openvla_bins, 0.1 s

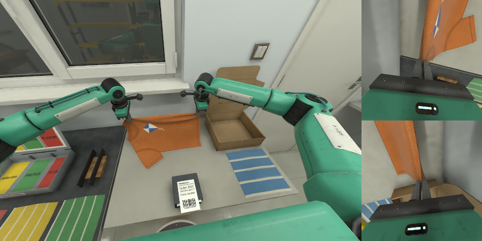R 99 -44 705, -2 58 81, -14 -81 57, 5. L -283 -7 663, -3 58 81, 13 81 -57, 5. Base. Camera 647, 0 -73 -69

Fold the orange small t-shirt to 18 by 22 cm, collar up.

128 120 123 131 127 129 15 128 120 124 130 128 128 15 128 128 128
